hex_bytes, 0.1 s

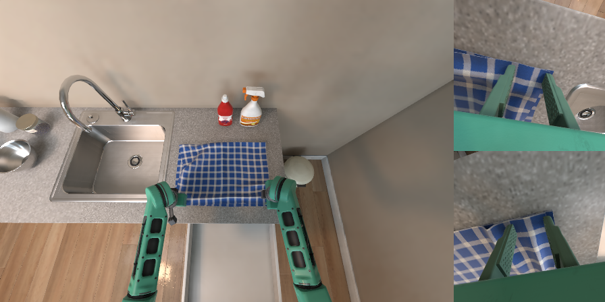R 187 805 79, 0 100 0, -1 0 -100, 44. L -221 805 58, 0 100 -1, -100 0 4, 44. Base. Head 0 69. Camera 973, 0 93 36, 100 0 0

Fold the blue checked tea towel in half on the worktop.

7FF7FB7868008008009377FE800788800800800930800800800800800
